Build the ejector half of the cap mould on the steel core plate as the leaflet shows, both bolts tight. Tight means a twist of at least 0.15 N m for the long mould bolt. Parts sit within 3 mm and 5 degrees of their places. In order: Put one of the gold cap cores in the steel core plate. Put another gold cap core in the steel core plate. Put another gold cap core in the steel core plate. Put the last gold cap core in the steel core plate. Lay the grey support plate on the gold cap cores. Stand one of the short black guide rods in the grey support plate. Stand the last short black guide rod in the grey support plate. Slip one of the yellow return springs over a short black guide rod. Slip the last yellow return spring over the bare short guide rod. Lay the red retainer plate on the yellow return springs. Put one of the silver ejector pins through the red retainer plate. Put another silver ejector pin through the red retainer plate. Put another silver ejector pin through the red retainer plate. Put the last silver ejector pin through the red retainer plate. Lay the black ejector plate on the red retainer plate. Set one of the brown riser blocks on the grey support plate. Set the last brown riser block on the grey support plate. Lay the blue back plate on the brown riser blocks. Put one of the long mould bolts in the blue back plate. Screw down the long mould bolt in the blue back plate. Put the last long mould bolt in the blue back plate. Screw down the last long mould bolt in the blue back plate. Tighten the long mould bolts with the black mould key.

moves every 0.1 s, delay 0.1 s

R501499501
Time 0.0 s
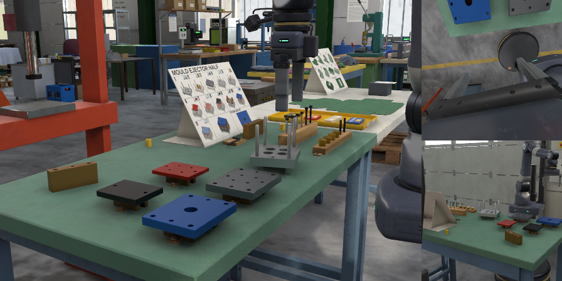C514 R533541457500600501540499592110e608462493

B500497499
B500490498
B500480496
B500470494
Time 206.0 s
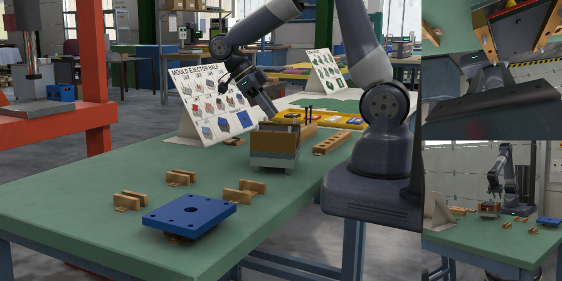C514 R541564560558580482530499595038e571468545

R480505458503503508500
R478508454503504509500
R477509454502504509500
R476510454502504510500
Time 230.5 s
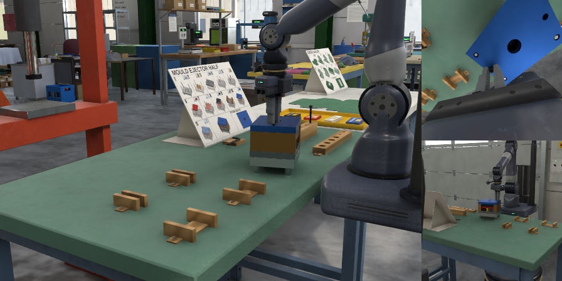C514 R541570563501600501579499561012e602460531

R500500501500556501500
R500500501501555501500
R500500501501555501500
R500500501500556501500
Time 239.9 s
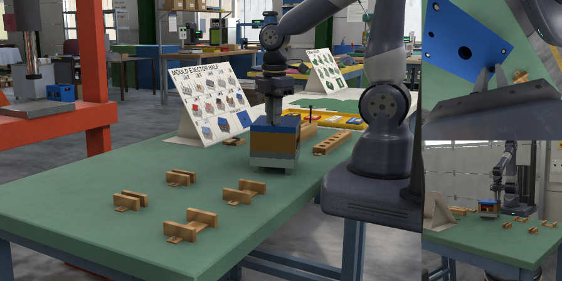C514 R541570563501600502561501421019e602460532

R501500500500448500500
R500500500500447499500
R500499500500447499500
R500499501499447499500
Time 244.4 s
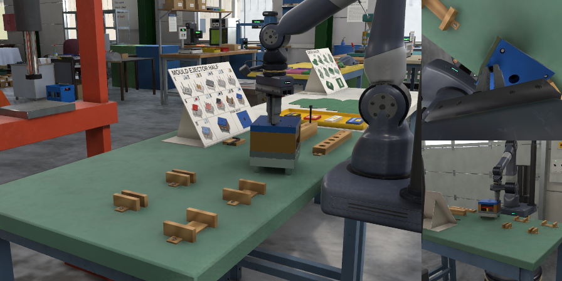C514 R541570563501600502460499592011e602460531

R500500501500553501500
R500500501500552501500
R500500501500552501500
R500500501501552501500
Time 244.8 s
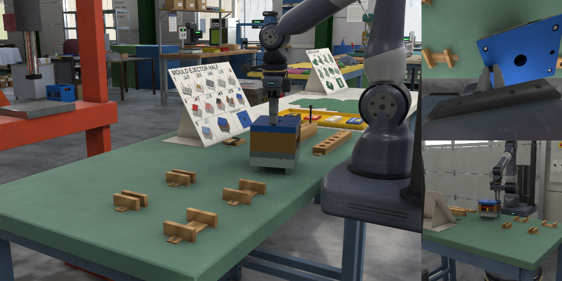C514 R541570563501600501537498593011e602460532

R500500501501552501500
R500500501500552501500
R500500501500552501500
R500500501501552501500
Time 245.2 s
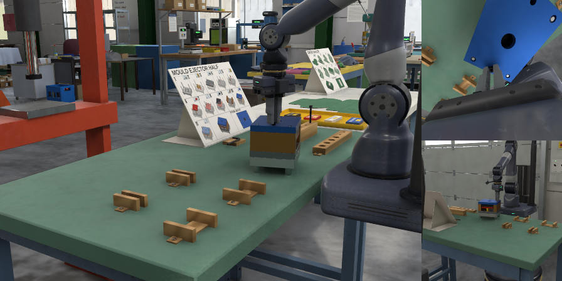C514 R541570563501600501592499540011e602460532

R500500501501553501500
R500500501500552501500
R500500501500551501500
R500500501500552501500
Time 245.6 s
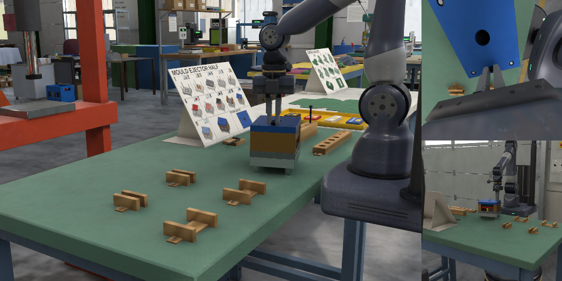C514 R541570563501600501593500464011e602460532

R500500501501553501500
R500500501501552501500
R500500501501551501500
R500500501500552501500
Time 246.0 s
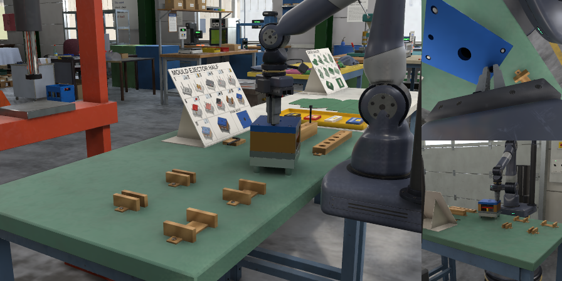C514 R541570563501600501540501409011e602460532

R500500501500548501514
R500500501501530501508
hold
R501500500500501500500
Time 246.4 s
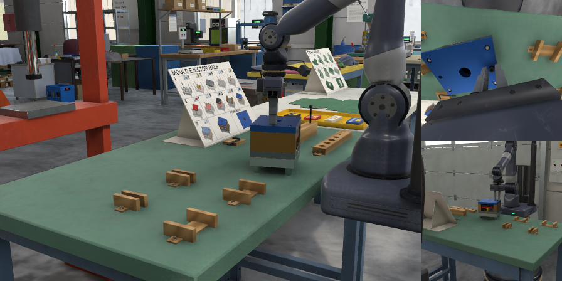C514 R541570563501600502477502403018e602460532

R501500500500497500500
R501500500500478500500
R501500500500458499500
R500500500500449499500
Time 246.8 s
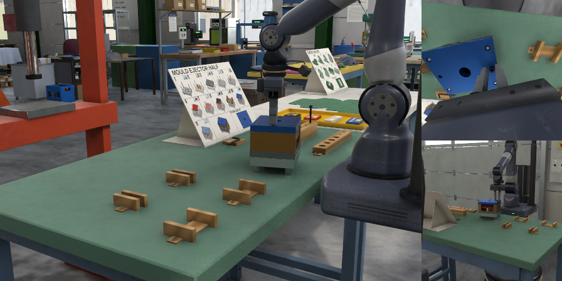C514 R541570563500600502488502401019e602460531

R500499500500449499500
R500499501499448499500
R501500501499448499500
R501500500500448500500
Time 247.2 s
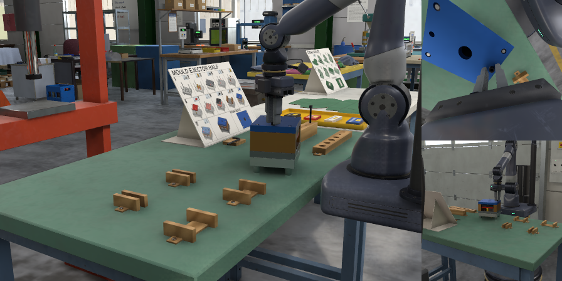C514 R541570563501600502561501421019e602460532

R500500500500447500500
R500500500500447499500
R500500501500447499500
R501499500500447499500
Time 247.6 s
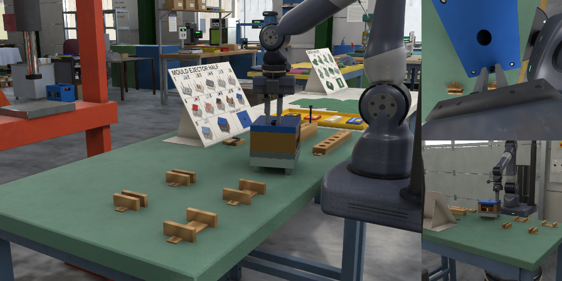C514 R541570563501600502599500486019e602460532

R501499500500448499500
R500500500499448499500
R500500501499448499500
R500500501500448500500
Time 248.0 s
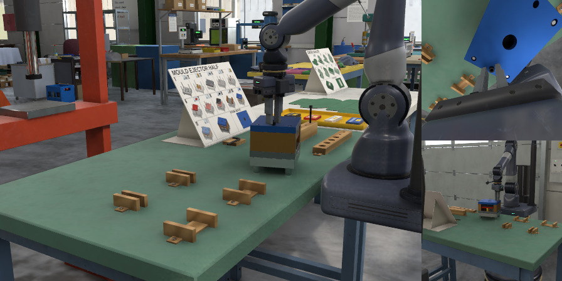C514 R541570563501600502580498560019e602460532

R501500500500447500500
R501499500500448499500
R500499500500448499500
R500500500500448499500
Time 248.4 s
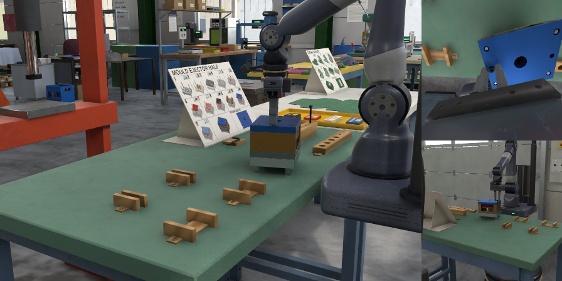C514 R541570563501600502513498599019e602460531

R501500501500448499500
R501500501500448500500
R500500500500448500500
R500500500500447499500
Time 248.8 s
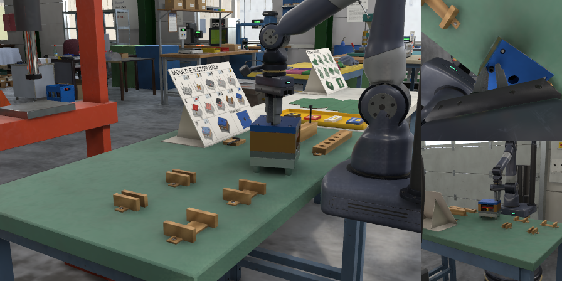C514 R541570563500600502440499580019e602460531

R500499500500447499500
R501499501500449499500
R501500501500448499500
R500500500500447500500
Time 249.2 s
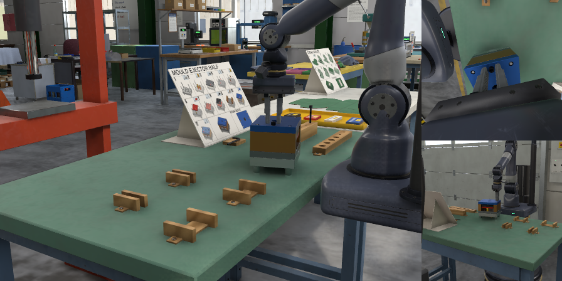C514 R541570563501600502401500515019e602460531

R500500500500448500500
R501499500500448499500
R500500500500451499500
R500500501500469500500
